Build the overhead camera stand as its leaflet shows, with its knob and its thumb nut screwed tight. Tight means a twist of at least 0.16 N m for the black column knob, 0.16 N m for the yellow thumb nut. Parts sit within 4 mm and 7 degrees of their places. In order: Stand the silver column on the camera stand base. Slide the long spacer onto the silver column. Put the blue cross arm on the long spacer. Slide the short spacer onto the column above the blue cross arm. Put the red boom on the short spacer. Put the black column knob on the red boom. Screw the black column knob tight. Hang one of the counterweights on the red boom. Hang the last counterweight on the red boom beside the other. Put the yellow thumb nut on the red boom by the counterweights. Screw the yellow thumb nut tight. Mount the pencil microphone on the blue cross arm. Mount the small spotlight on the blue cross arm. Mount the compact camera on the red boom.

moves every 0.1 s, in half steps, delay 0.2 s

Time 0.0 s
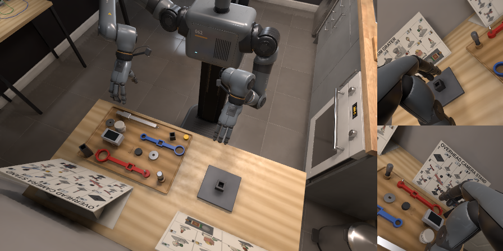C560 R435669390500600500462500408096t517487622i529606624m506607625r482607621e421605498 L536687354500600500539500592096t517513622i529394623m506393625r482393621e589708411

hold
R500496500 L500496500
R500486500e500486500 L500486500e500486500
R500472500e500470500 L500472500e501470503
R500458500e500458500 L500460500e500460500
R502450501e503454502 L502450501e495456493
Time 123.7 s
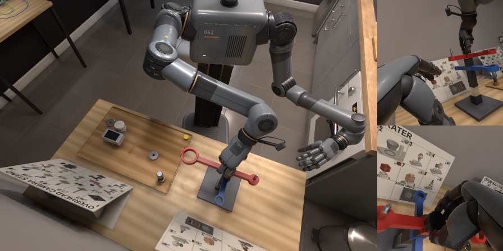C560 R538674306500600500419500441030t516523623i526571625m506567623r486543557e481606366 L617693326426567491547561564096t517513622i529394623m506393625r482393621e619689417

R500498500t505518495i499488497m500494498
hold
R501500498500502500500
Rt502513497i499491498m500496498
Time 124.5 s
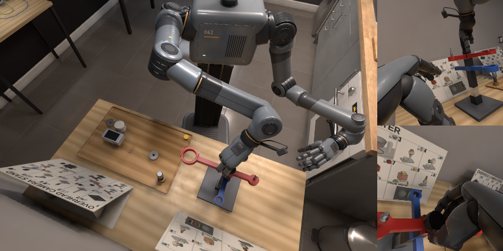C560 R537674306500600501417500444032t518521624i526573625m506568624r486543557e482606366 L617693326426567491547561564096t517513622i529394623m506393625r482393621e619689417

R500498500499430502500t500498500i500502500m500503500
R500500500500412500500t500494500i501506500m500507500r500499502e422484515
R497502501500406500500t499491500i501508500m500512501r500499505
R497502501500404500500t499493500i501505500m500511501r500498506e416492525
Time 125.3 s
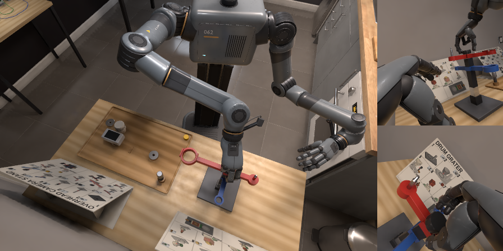C560 R537674306498600499515499401053t517512624i527582625m506582625r487540564e454603373 L617693326426567491547561564096t517513622i529394623m506393625r482393621e619689417

R498500496499418497500e491476511
R499498497498430499500
R499500497500436500500
R501500498502434501500e496566486
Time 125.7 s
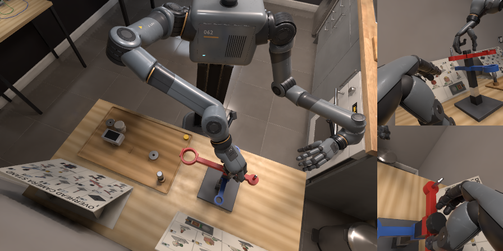C560 R537674305499600497573499431054t517512624i527582625m506582625r487540567e451600376 L617693326426567491547561564096t517513622i529394623m506393625r482393621e619690417

R501500498500430500500e498600483
R497502498500422500500
R498502499499414502500
R503500499499406502500
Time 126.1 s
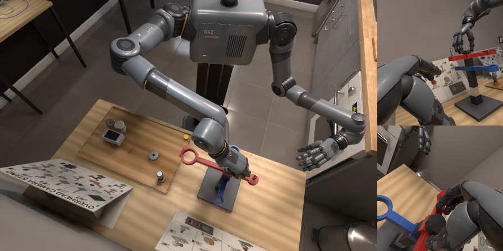C560 R538674305500600497599499483054t517511624i527582625m506582625r487540567e452616372 L617693326426567491547561564096t517513622i529394623m506393625r482393621e619689417

R504500500499402502500
R503502502501410503500
R502502501501430503500
R499500502500454504500t500505500i500495500m500495500
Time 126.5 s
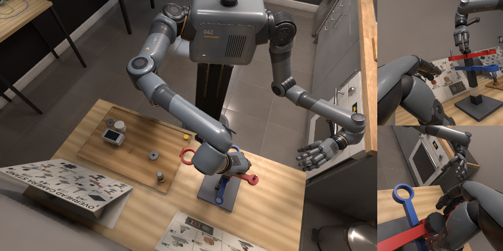C560 R538674305503600497590499543054t517511624i527582625m506582625r487540567e472622366 L617693326426567491547561564096t517513622i529394623m506393625r482393621e619689417

R499498502498480503500t500511500i499490500m500489500
Rt500512500i499488500m500488500
R497500501499500502500t500510500i499494500m500495500
Rt500496500m500495500
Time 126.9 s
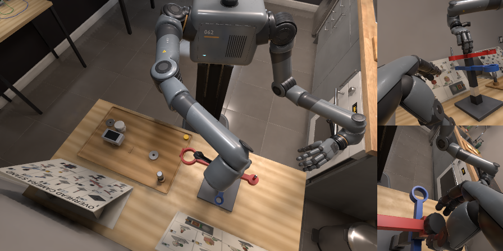C560 R539674305503600497574500567040t517518624i526575625m506574625r487540567e482622365 L617694326426567491547561564096t517513622i529394623m506393625r482393621e619689417

Rt501507498i500494498m500497498r500500499
Rt502519495i499488497m500492497r500500497
Rt503529491i499486496m500489495
R498500499500510500500t503527492m500490496r500500497
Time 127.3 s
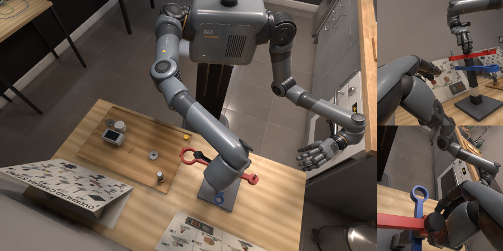C560 R539674305502600497574500567032t517521623i526571625m506568624r487540565e482622365 L617694326426567491547561564096t517513622i529394623m506393625r482393621e619689417

R498498499500528500500t503528492i499484496m500488496r500500497e455494502
R497498501500552500500r500500497
R497500501501576498500r500500497
R497500501501590498500t504525493i499486497m500490497r500500497
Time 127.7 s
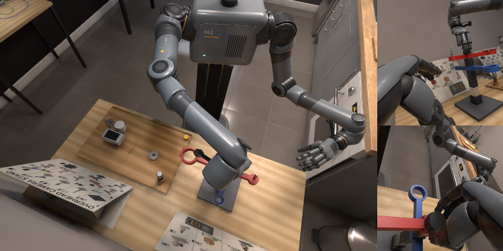C560 R539674305501600497587501550030t516522623i526570624m506568624r487540561e473621366 L617694326426567491547561564096t517513622i529394623m506393625r482393621e619690417

R496498502501596498500t504528491i499485496m500489496e404474530
R499498502499594497500t505528492r500501498
R501500503499582497500i499484496e449440528
R501498503499574497500r500501499
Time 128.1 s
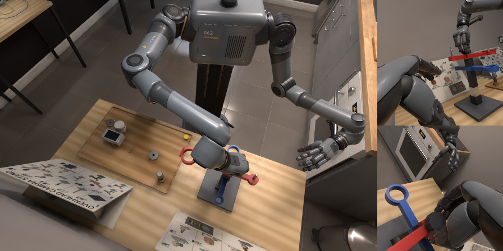C560 R538674305499600498600500491030t516522623i526570625m506568624r487540559e453616372 L617693326426567491547561564096t517513622i529394623m506393625r482393621e619688417

R499498502498572499500
R501498503498570499500t504527492i499485496r500501499e498450511
R501500503501570498500
R501500503501580498500
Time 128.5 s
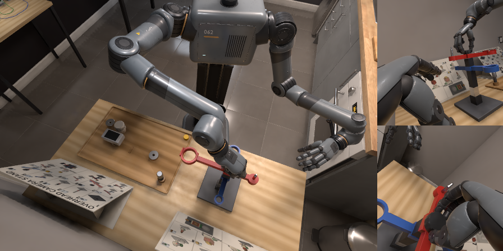C560 R537674305499600497579499439030t516522623i526570625m506568624r487542557e449604375 L617693326426567491547561564096t517513622i529394623m506393625r482393621e619689417

R502500501500592500500
R502500501500596500500e543504478
R502500501500598500500t505526492
R502500501500598500500e572502472
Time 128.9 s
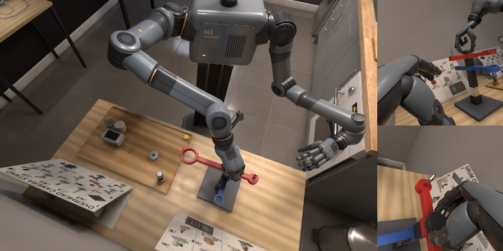C560 R537674306499600499529499404030t516522623i526570625m506568624r486542557e454604373 L617693326426567491547561564096t517513622i529394623m506393625r482393621e619689417

R503500502499598502500
R503500502499596502500e587506477
R503500502502594501500
R502500501502580501500
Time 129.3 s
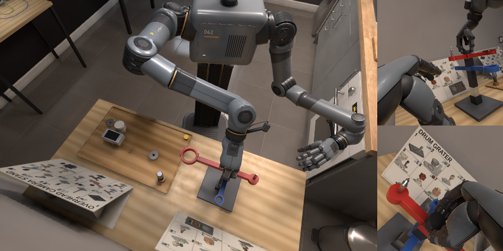C560 R537674306500600500450499414030t517522623i526570625m506568624r486542557e470605368 L617693326426567491547561564096t517513622i529394623m506393625r482393621e619689417

R502500501502560501500
R501498503500532500500
hold
Rt503524493m500491497
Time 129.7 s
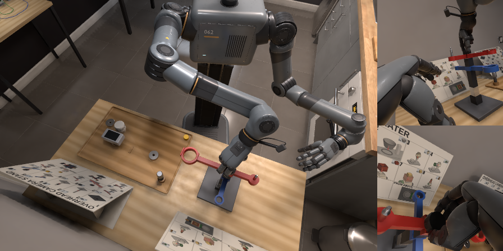C560 R538674306500600500417500444030t517522623i526570625m506567624r486542557e481609366 L617694326426567491547561564096t517513622i529394623m506393625r482393621e619689417

Rt503525493
Rt503527492m500490497
Rt502515496i499491498m500494498
R501496498t500501500i500499500m500499500
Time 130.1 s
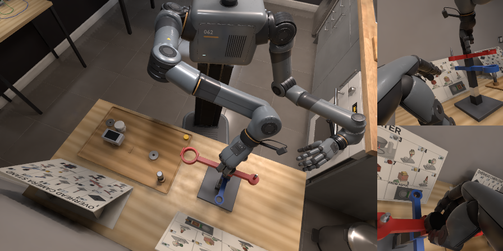C560 R538674307500600500417500444030t517522623i526571625m506568624r486542557e481609366 L617693326426567491547561564096t517513622i529394623m506393625r482393621e619689417

R501494498500492500500t500499500i500501500m500501500
R500496500500472500500t500499500i500502500m500502500e477486503
R498498499500448500500t500499500i500502500m500502500
R497498501500424500500t500498500i500502500m500502500
